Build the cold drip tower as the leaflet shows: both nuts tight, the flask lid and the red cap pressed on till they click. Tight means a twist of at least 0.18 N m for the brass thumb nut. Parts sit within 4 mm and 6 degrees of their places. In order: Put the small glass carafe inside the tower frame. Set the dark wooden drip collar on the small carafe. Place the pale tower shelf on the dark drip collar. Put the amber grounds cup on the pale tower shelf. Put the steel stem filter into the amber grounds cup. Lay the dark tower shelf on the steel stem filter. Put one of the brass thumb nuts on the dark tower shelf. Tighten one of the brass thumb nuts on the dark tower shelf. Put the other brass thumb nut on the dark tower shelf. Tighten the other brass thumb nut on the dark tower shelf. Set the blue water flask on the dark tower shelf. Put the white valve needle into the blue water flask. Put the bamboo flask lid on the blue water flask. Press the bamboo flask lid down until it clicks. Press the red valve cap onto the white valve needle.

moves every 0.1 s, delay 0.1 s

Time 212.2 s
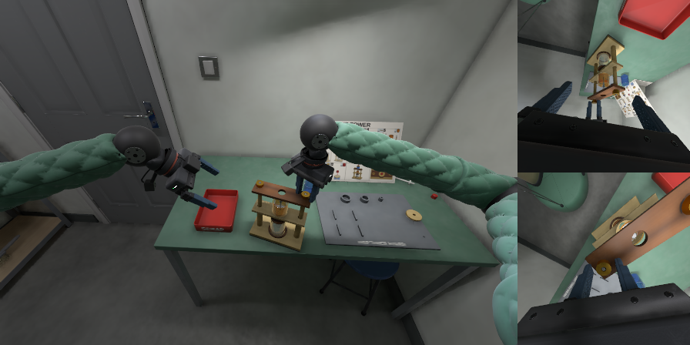C540 R538616357500600499424501565040e656591329 L472602350564575517491485599109e324578288

R501498499501452500500
R500498499500452500500
R499499499500452500500
R499499500500452500500
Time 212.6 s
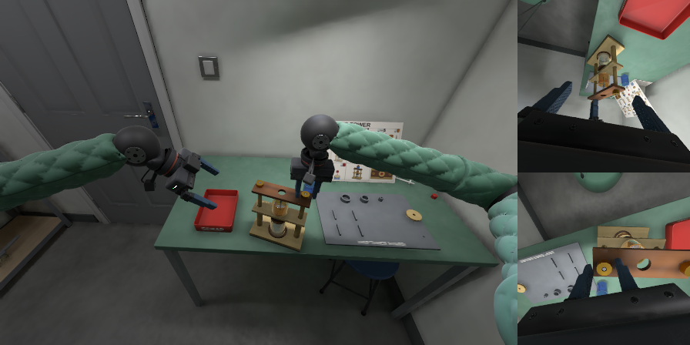C540 R538616357500600500400500502040e656590329 L472601350564575517491485599109e323578288

R500499499500452500500
R500498499500452500500
R500499499500452500500
R501499499500453500500
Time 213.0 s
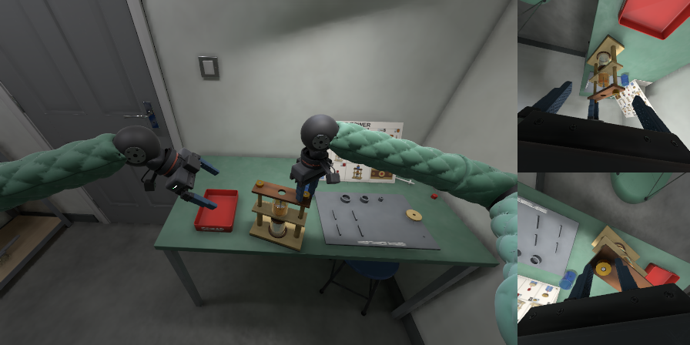C540 R537616357500600500422500438040e657589329 L472602350564575517491485599109e324578288

R501499499500451500500
R500498499501452500500
R500498499501451500500
R500499498500452500500
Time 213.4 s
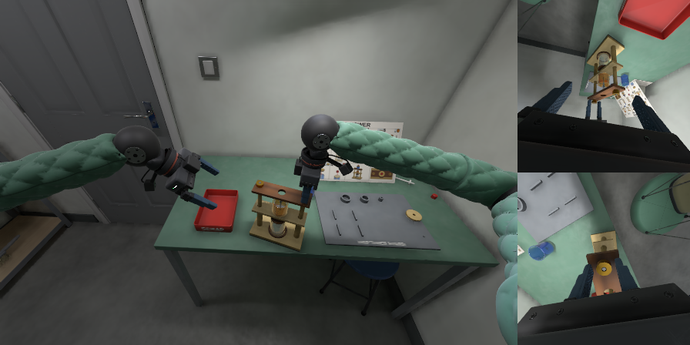C540 R537616357500600501480501402040e657588329 L472601350564575517491485599109e324578288

R500499498500452500500
R500498499500457500500
R500498499501473500500
hold
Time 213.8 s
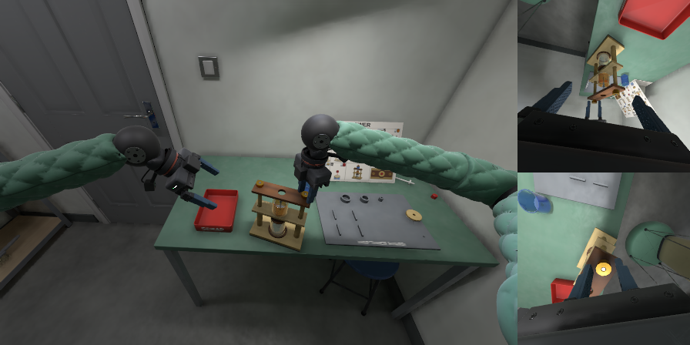C540 R537616357499600500537500407040e657587329 L472601350564575517491485599109e324578288

R500499499500498500500
hold
hold
R500499499500501500496
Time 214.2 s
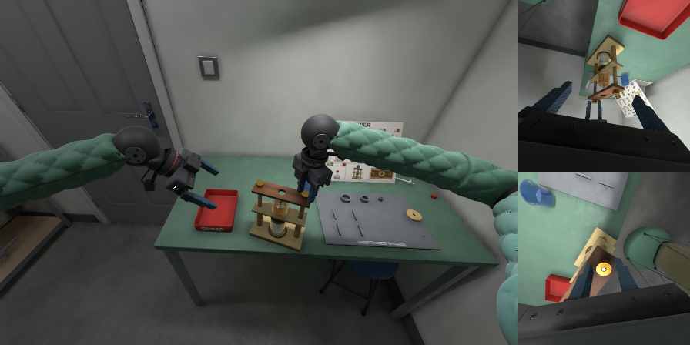C540 R537616357499600500545501411040e657587329 L472601350564575517491485599109e324578288

hold
hold
R500498499500500500496
hold
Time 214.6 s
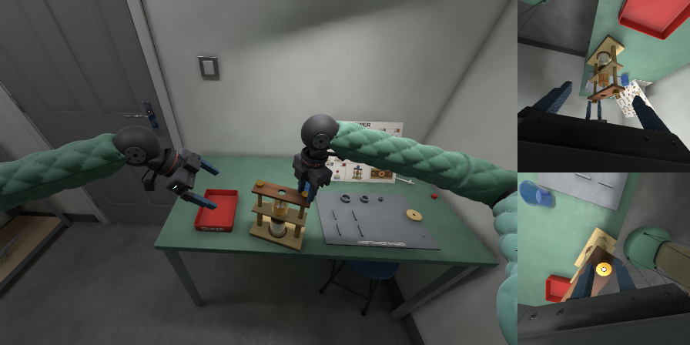C540 R537616357499600500545500411032e657587329 L472601350564575517491485599109e324578288

R500499499500500500496
hold
R500499499500500500496
hold
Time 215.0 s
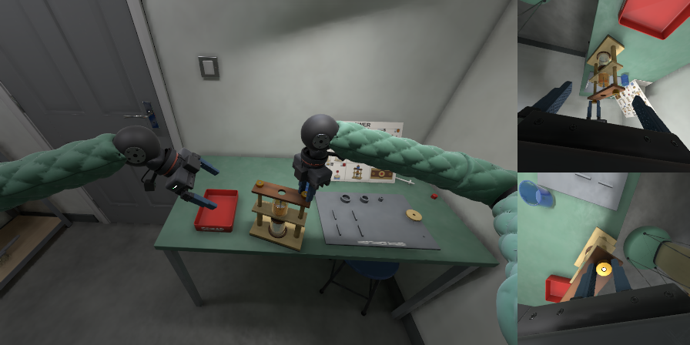C540 R537616357499600500545500411026e657587329 L472601350564575517491485599109e324578288

R500498499501500500496
hold
R500498499500500500496
hold
R500498499500500500505
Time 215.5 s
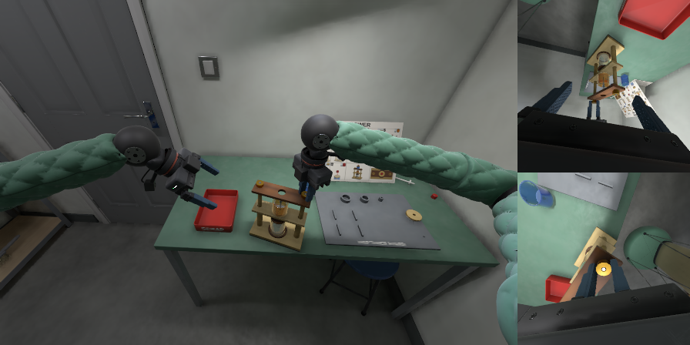C540 R537616357499600500545500411025e657587329 L472601350564575517491485599109e324578288

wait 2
R500498499500503500500
R500498499500518500500
R500498499500533500500
R500498499500540500500
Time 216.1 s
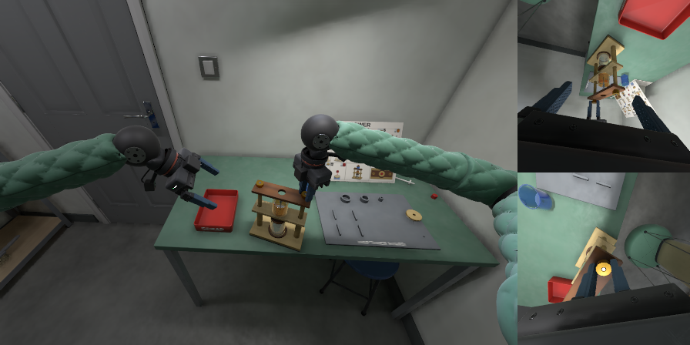C540 R537616357500600500536500407025e657588329 L472601350564575517491485599109e324578288

R500498499500541500500
R500498499500542500500
R500498499500542500500
R500498499500543500500
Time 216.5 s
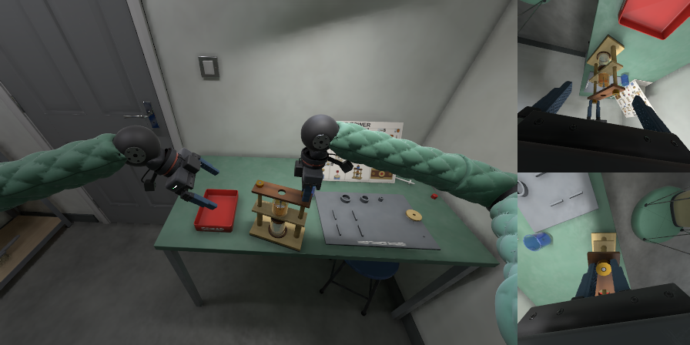C540 R537616357500600501479500402025e657589329 L472601350564575517491485599109e323578288

R500498499500542500500
R500498499500542500500
R500498499500541500500
R500498499500542500500
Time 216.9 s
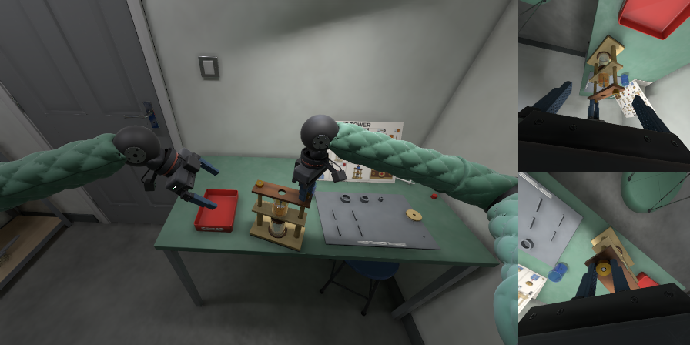C540 R537616357500600501427501432025e656591329 L472601350564575517491485599109e324578288

R500498499500542500500
R500498499500542500500
R500498499500542500500
R500498499500541500500
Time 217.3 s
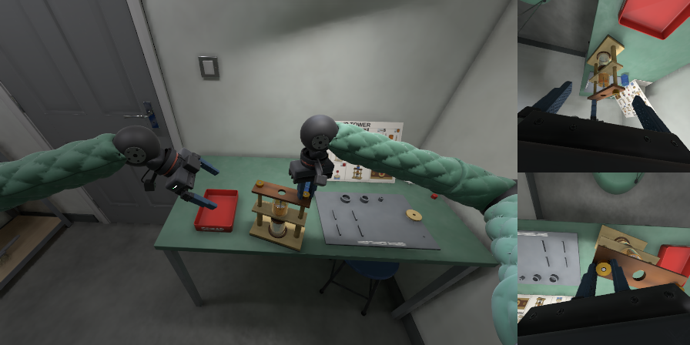C540 R537616357501600500401501485025e655593329 L472601350564575517491485599109e324578288

R500498499500542500500
R500498499500542500500
R500498499500541500500
R500498499500542500500
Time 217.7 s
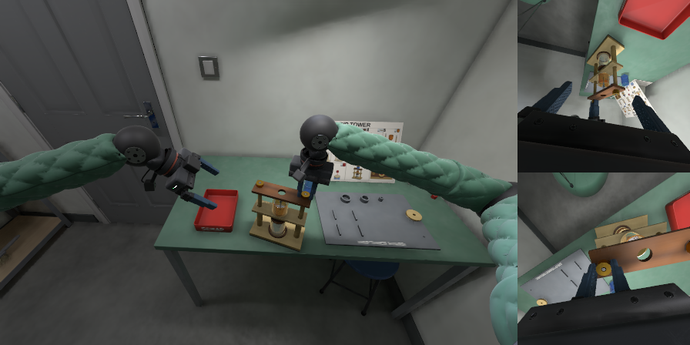C540 R538616357501600500407501536025e654595329 L472601350564575517491485599109e323578288

R500498499500542500500
R500498498500539500500
R500498498500523500500
R500498499500509500500
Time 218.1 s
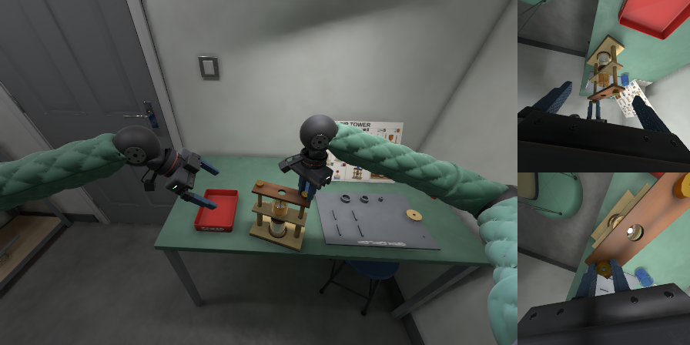C540 R538616357500600500448501586025e654597329 L472601350564575517491485599109e324578288

hold
hold
R500499499500500500515
hold
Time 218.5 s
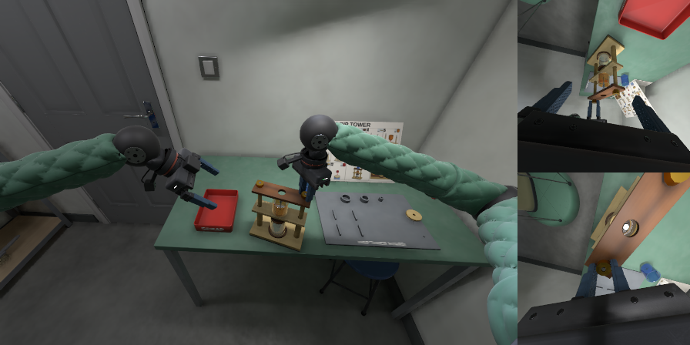C540 R538616357500600500455501589025e654598329 L472601350564575517491485599109e324578288

hold
hold
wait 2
R500498499500496500500
R500498499500479500500
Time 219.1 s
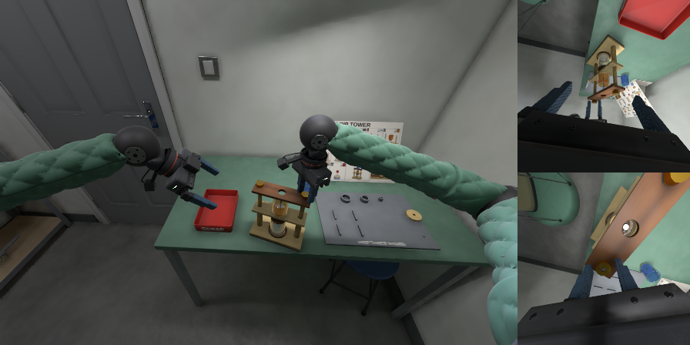C540 R538617357500600499455501589040e654598329 L472602350564575517491485599109e324578288

R500499499500462500500
R501499499500453500500
R501498499501452500500
R500498499501452500500
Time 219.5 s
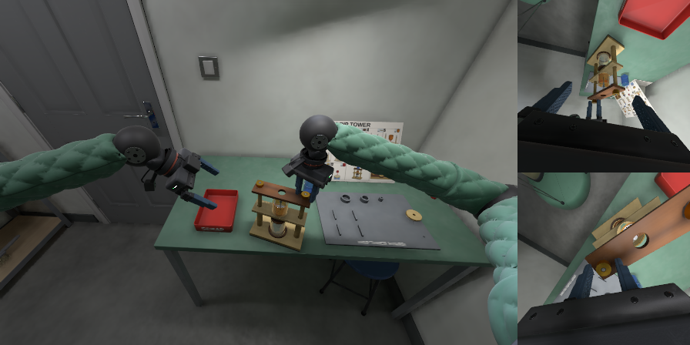C540 R538617357501600499421501561040e654597329 L472602350564575517491485599109e324578288

R500499499500451500500
R500499499500451500500
R501499499500452500500
R500498499500453500500
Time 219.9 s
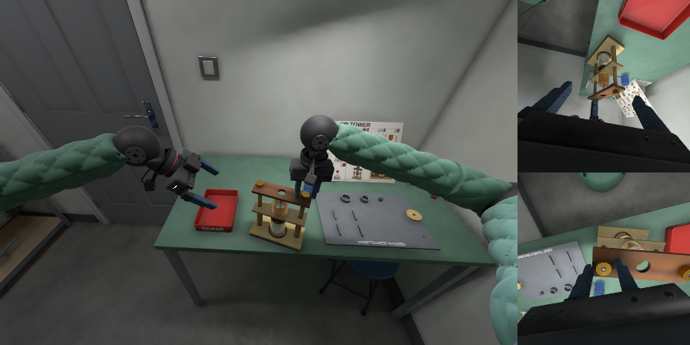C540 R537616357500600501400500496040e655595329 L472601350564575517491485599109e324578288

R500498499500451500500
R500499499500452500500
R500499499500452500500
R500499498500452500500
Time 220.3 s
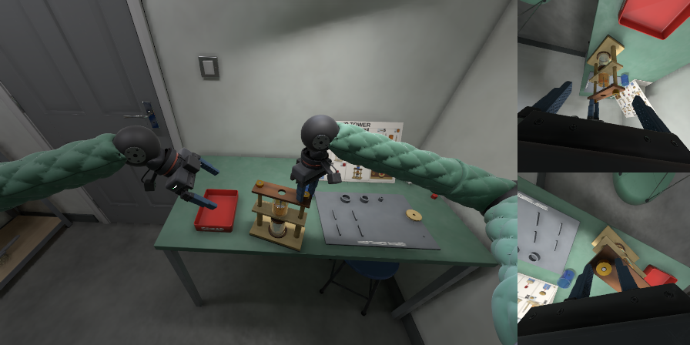C540 R537616357500600501425500434040e656593328 L472601350564575517491485599109e324578288

R500498498501452500500
R500499499501451500500
R499499499500452500500
R500499499500451500500
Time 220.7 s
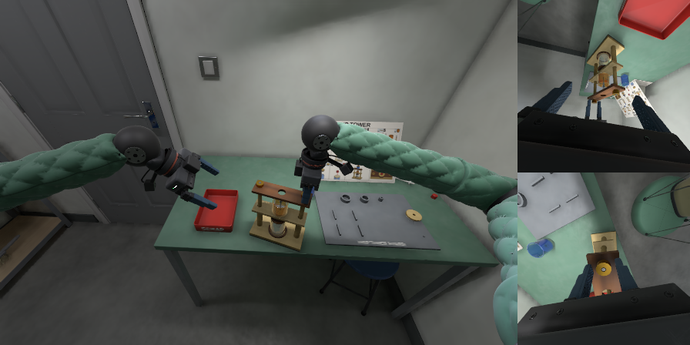C540 R537616357500600501475501403040e656592328 L472602350564575517491485599109e324578288

R500498499500453500500
R500498499500469500500
R500499499500487500500
R500499499
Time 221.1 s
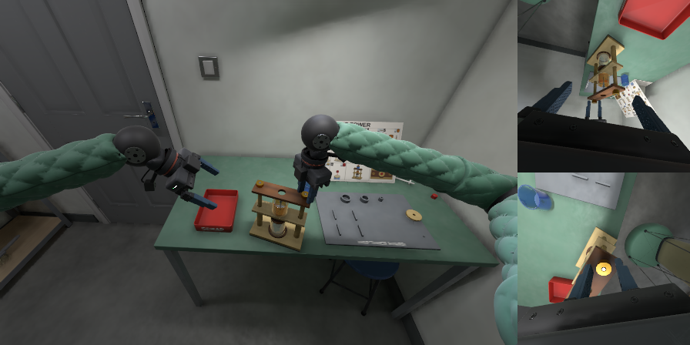C540 R537616357499600500543501410040e656591328 L472601350564575517491485599109e324578288

hold
hold
R500498499501500500496
hold
R500499499500500500500
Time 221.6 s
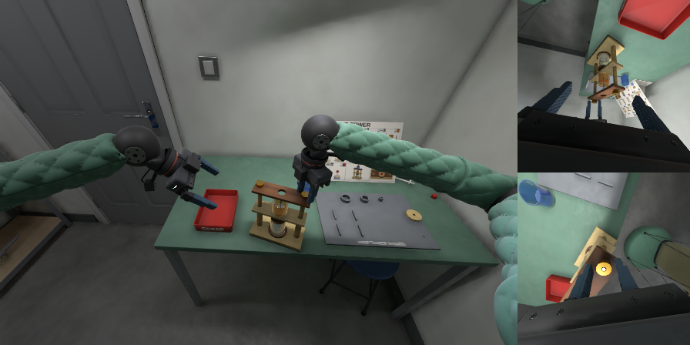C540 R537616357499600501545501411040e656591328 L472601350564575517491485599109e324578288

R500499499500500500496
hold
R500499498500500500496
hold
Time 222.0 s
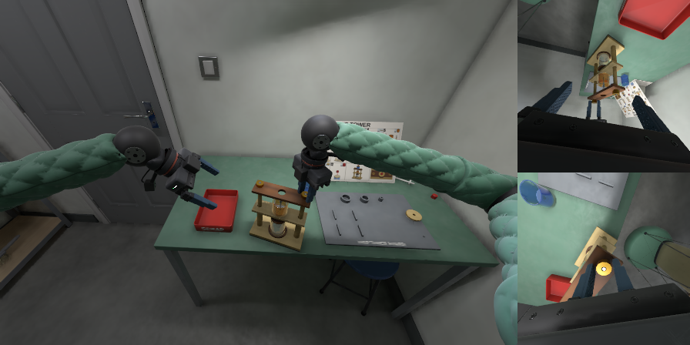C540 R537616357499600501545501411032e656591328 L472601350564575517491485599109e324578288

R501499499500500500496
hold
R501498499500500500496
hold
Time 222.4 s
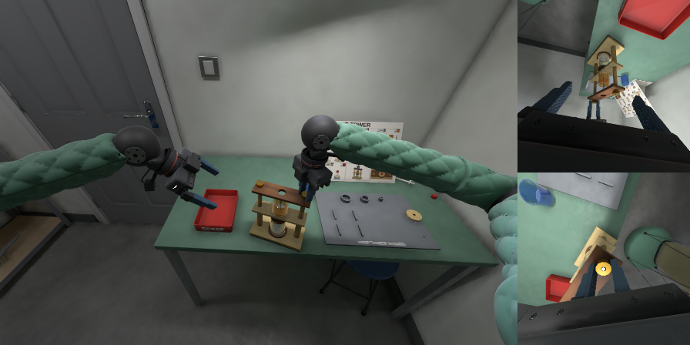C540 R537617356499600500545501411025e657591328 L472601350564575517491485599109e324578288

R500498499500500500496
hold
R500498499500500500505
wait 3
R500498499500508500500
R500498499500523500500
R500498499500536500500
R500498499500542500500
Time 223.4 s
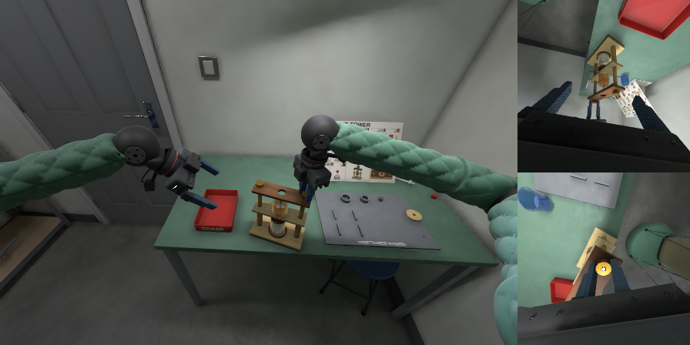C540 R537617357499600501532501405025e656591328 L472601350564575517491485599109e324578288

R500498499500542500500
R500498499500542500500
R500498499500541500500
R500498499500541500500
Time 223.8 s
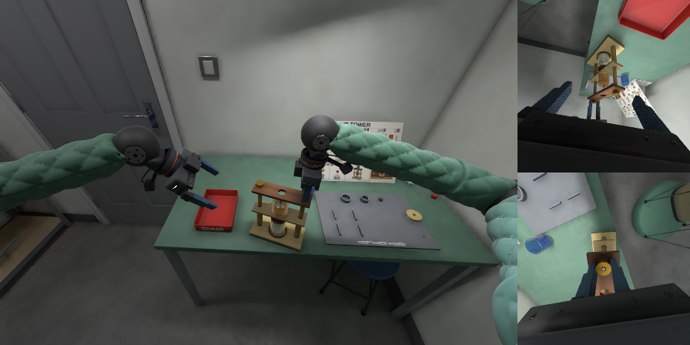C540 R537617357500600501473501404025e656593328 L472601350564575517491485599109e324578288

R500498499500542500500
R501498499500542500500
R501498499500542500500
R501498499500542500500
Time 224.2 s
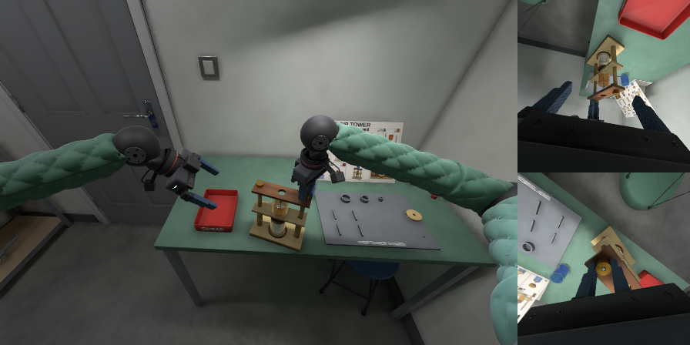C540 R537617357500600501424501435025e655595328 L472601350564575517491485599109e324578288

R500498499500542500500
R500498499500542500500
R500498499500542500500
R501498499500543501500
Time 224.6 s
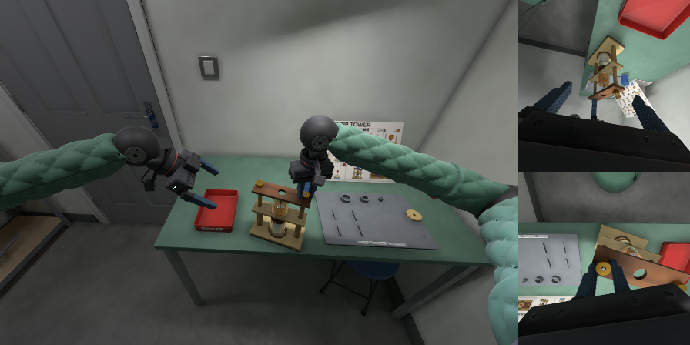C540 R537617357501600501401501489025e654597328 L472601350564575517491485599109e323578288

R501498499500542501500
R501498499500542500500
R500498499500542500500
R499498499500541500500
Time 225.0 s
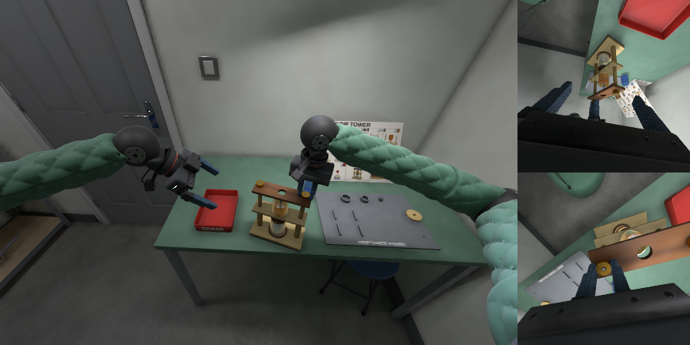C540 R538617357501600500412500548025e653600328 L472601350564575517491485599109e324578288

R499498499500542500500
R499498498500534500500
R500498498500518500500
hold
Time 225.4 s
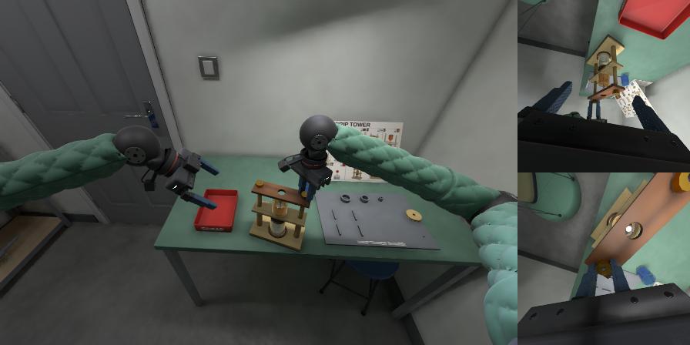C540 R538617357501600500451500587025e652602328 L472601350564575517491485599109e323578288

hold
hold
R500499499500500500515
hold
hold
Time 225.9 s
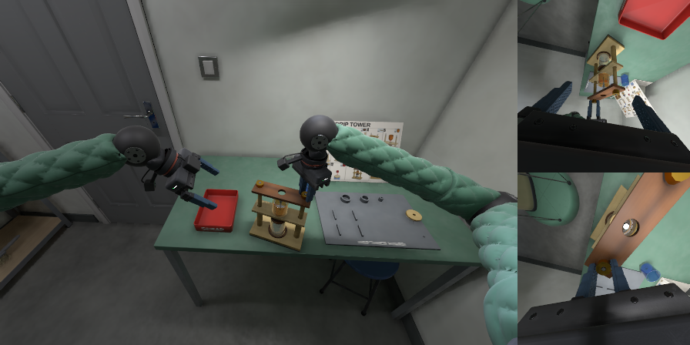C540 R538617357501600500455500590025e652602328 L472601350564575517491485599109e323578288

hold
hold
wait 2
R500498498500491500500
R500498499500473500500
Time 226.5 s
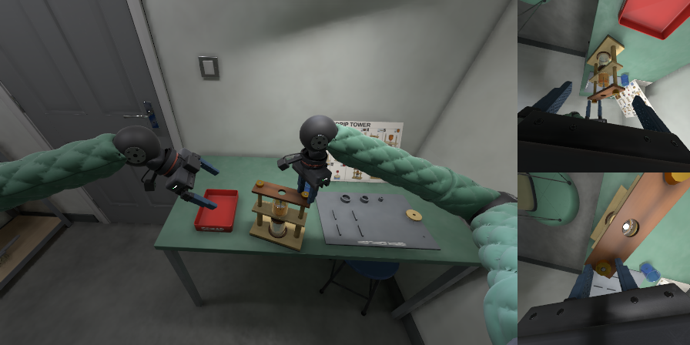C540 R538617357501600500455501589040e652602328 L472602350564575517491485599109e324578288

R500498499500459500500
R500499499500453500500
R500499498500452500500
R500499499500451500500
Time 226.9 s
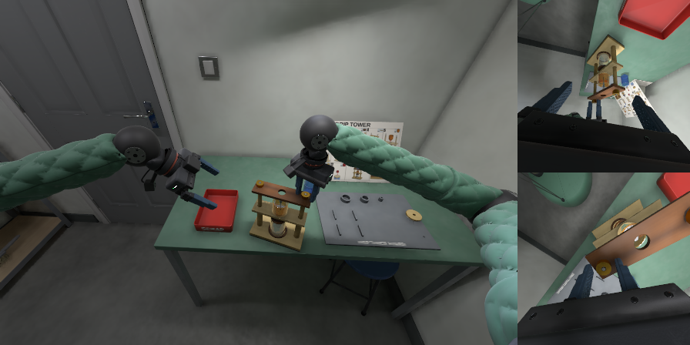C540 R538617357501600500418501557040e653600328 L472602350564575517491485599109e324578288

R500499499501452500500
R500499499501451500500
R500498499500452500500
R500498499500452500500
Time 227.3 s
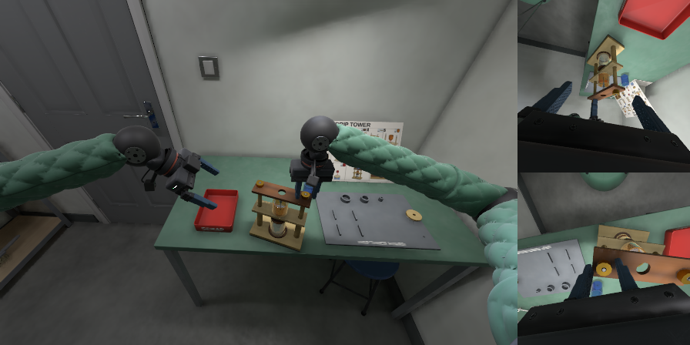C540 R538617357501600501400501500040e654598328 L472602350564575517491485599109e324578288

R500499499500452500500
R500499499500452500500
R500498499500451500500
R500498499500451500500
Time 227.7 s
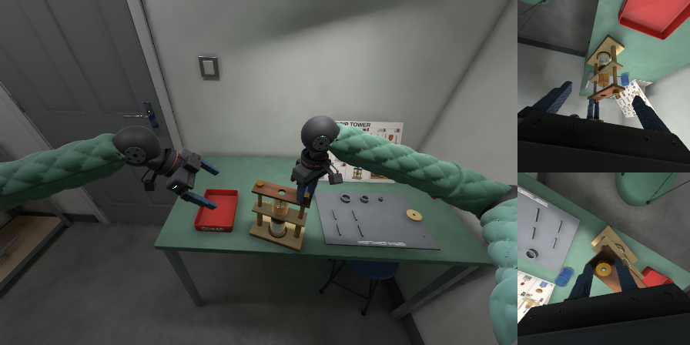C540 R537617357500600501423501437040e655596328 L472601350564575517491485599109e324578288

R500499499500452500500
R500499499500453500500
R500499499500451500500
R500499499500451500500
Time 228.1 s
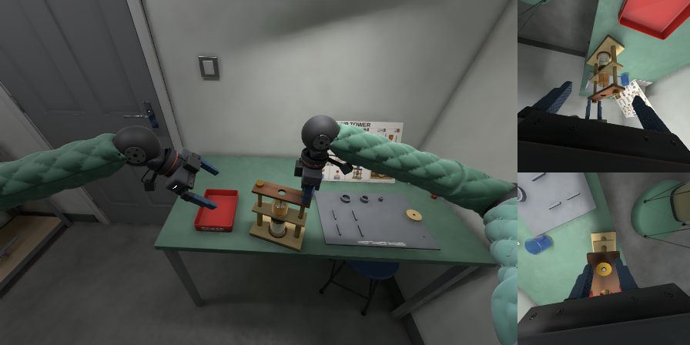C540 R537617357499600501480500402040e656595328 L472601350564575517491485599109e324578288

R500499499501458500500
R500498498501475500500
R500498498500491500500
hold
